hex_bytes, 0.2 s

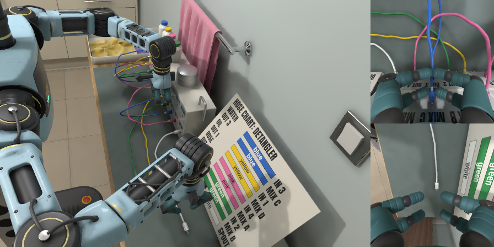R 65 679 385, 0 100 0, 94 0 34, 24, tips 19 -20 109, 19 20 109, -19 20 109, -19 -20 109. L -24 688 822, 0 100 0, -27 0 96, 0, tips 19 6 110, 19 -7 110, -19 -13 108, -19 12 108. Base. Camera 1590, 7 69 72, 99 -10 0

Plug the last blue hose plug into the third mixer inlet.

800800800800800800C8E8008008008008008008008008008008008007EC803808800800800FFF800800800800800800800800800800800800800800800
